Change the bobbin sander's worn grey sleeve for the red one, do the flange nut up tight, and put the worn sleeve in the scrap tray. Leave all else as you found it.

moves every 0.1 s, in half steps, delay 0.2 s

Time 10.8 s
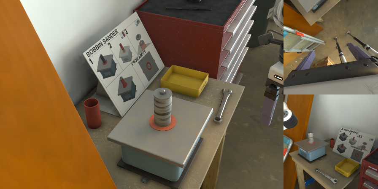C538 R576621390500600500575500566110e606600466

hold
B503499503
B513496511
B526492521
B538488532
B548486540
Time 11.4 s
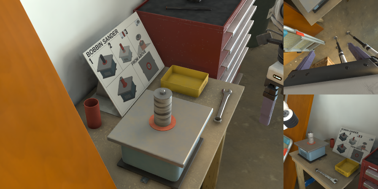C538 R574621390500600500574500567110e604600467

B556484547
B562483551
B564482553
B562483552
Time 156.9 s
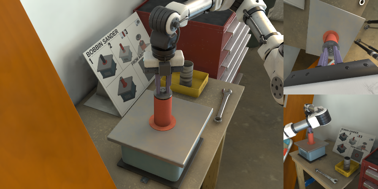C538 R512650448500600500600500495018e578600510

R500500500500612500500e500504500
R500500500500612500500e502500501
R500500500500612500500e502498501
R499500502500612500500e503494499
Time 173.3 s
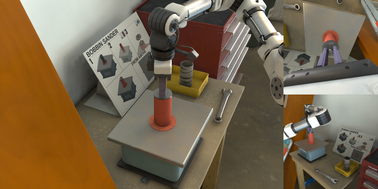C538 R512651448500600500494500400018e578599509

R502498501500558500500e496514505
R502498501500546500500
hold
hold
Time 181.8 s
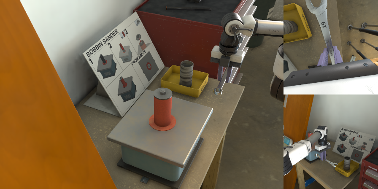C538 R573680506500600500590500456019e663631495

R447422475500512500500e451406522
R440426470500514500500
R436434465500514500500
R432444462500514500500
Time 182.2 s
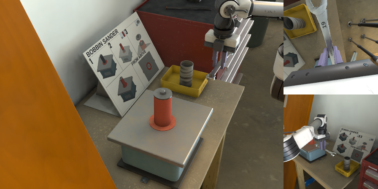C538 R565662502500600500586500449019e654616500

R429450459499514502500
R425454457499516502500e419460523
R425460453500516500500
R423468450500516500500
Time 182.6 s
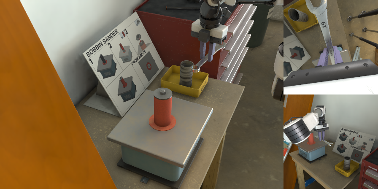C538 R551650494500600500580500440019e639603506

R423474446500518500500e408466513
R423478444500518500500e400492518
R422482442502518501500e396500517
R422484442501520503500e393506512
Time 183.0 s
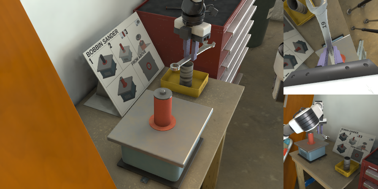C538 R535643484500600500572500431019e621595509

R423486440499520502500e392502503
R423488440500518500500
R421490439500518500500e396492484
R421490437500518500500e395506481
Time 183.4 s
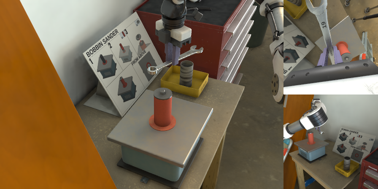C538 R519639471500600500562500421019e598596511

R423494438500518500500
R423494438500518500500e408490466
R426494436501518503500e405508468
R426496435501516503500
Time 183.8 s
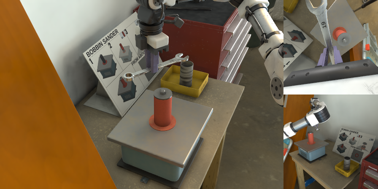C538 R502638459501600500551499414019e577595507

R429506433499514502500
R433510433500512500500
R442524431500512500500
R452536439499510502500
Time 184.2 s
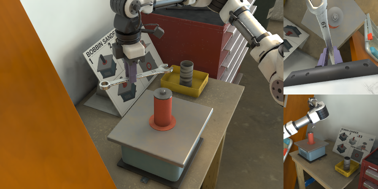C538 R487637445500600500540500408019e558595498

R474544462
R494544487
R504528501500500500500
R503510503
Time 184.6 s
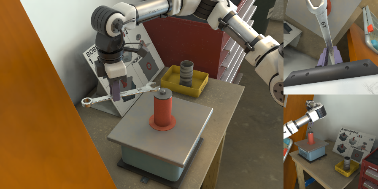C538 R477644433500600500534500406019e546596490

hold
hold
R502502501
R504504501
R504508501
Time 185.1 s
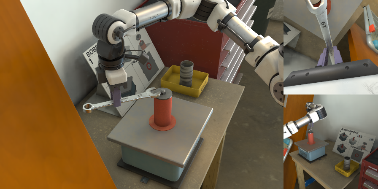C538 R477648433500600500534500406019e546598491

R504508501
R504508501
R504506501
hold
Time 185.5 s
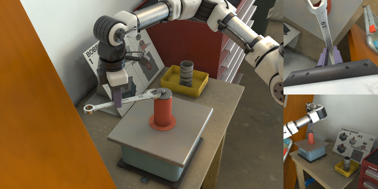C538 R478650433500600500534500406019e546598492

hold
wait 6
R502500501
R504500501
R506500502
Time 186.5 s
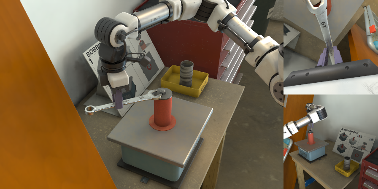C538 R479650433500600500534500406019e547599492

R506500502
R504502501
hold
R502500501
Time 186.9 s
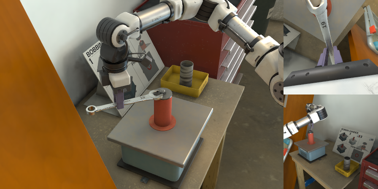C538 R480651434500600500534500406019e547599493

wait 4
R501500503
R505500504
R507498504
R507498504e503508505
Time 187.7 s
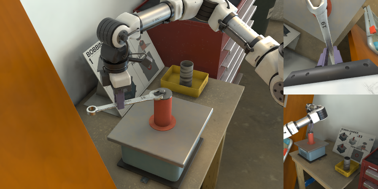C538 R480651434500600500534500406019e548599493

hold
R501500503
hold
hold
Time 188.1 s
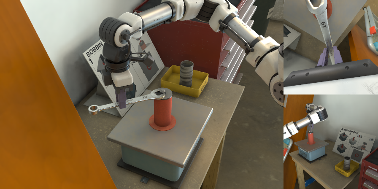C538 R481651435500600500534500406019e549600494

hold
R502500501
R504500501
R507498504
R508498507
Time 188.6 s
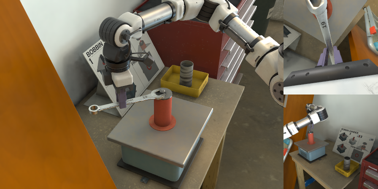C538 R481651435500600500533500406019e549600494

R510500507
R510500507
R510502507
R508502507
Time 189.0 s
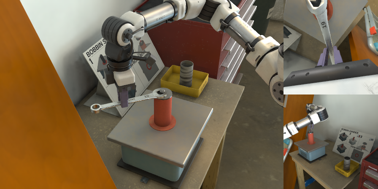C538 R483651436500600500533500406019e550600495

R505500504
hold
hold
R500498506500504500500
R498498512500510500500
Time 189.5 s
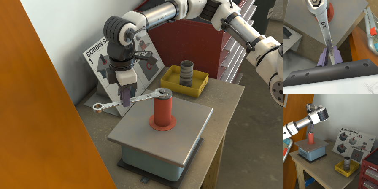C538 R484651437500600500533500406019e551600496

R495498515500512500500
R495498515500512500500
R495498515500514500500
R495500517500516500500
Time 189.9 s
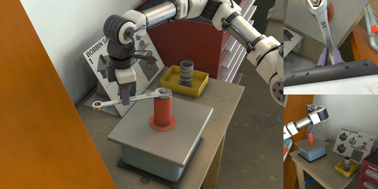C538 R483651438500600500528500404019e552599497

R496500518500516500500
R496500518500516500500
R496500518500516500500
R496500518500514500500
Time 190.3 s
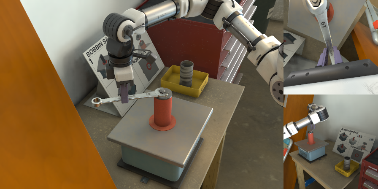C538 R483651441500600500519500402019e553599497

R498500514500510500500
hold
hold
hold
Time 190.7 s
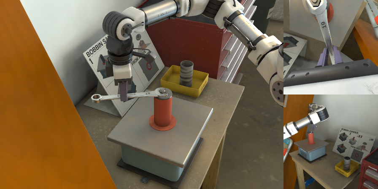C538 R482651443500600500511500401019e554599498

R499500510501508498500e499506504
R498500514501510498500
R498500514e501510504
R499500510502506501500
hold
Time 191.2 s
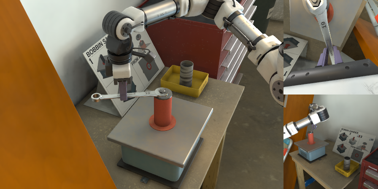C538 R482651444500600499508499400019e554599499

hold
R498500512502506501500
R497500516502510501500
hold
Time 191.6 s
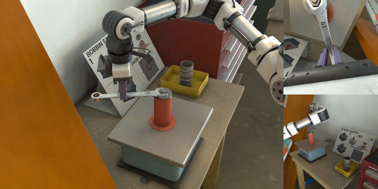C538 R482651445500600500507500400019e554600499

hold
hold
R498500514502508501500
R496500518502512501500
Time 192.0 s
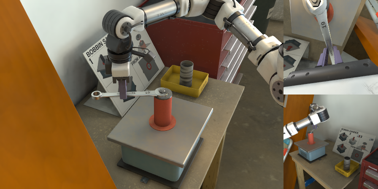C538 R482651446500600500503500400019e555600499

hold
hold
R498500508
hold
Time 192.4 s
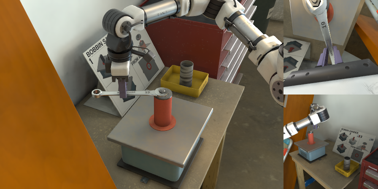C538 R482651447500600500499500400019e555600499

hold
R498500512502506501500
R499500516502510501500
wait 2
R500500515502508501500
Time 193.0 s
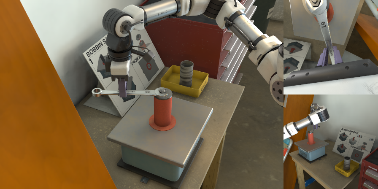C538 R482651448500600499496499400019e556600500

R500500519502512501500
hold
R500500519
hold
R500500519503510499500
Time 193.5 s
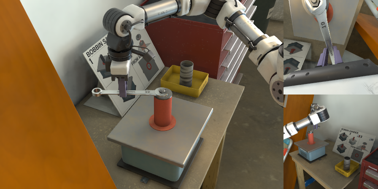C538 R482651448500600499495499400019e557600500

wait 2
R500500513504506499500
R499500508504500499500
R499500502504496499500
R499500497504492501500
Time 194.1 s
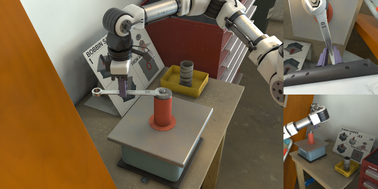C538 R482651448500600498494498400019e556600500

hold
hold
hold
R492500498
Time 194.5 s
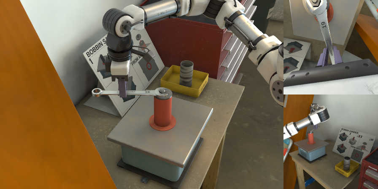C538 R482651448500600500497500400019e556600499

R485500495
R478500495
R478500497
R480498496
